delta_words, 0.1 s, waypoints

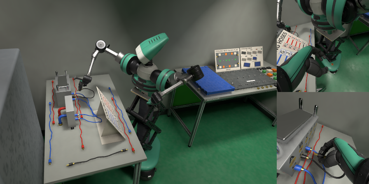R -470 1113 1634, -30 95 -1, -24 -7 97, 12, tips 16 32 124, 24 58 126, 6 60 125, -10 43 56, -22 42 51. L 212 951 1207, 38 92 13, 50 -9 -86, 29, tips 15 -25 124, 24 -69 125, 7 -68 125, -10 -40 66, -21 -39 60. Base. Camera 2093, 4 56 83, 100 -8 0

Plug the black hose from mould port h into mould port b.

R left 17 up 5 near 2 tipnear 3 ccw 5 tipleft 11 close 11t503518494i498491497m500491496r500500500l500500500 L right 0 tipaway 0 open 1t500500500i500500500m500499500r500500500l500499499 B500500500
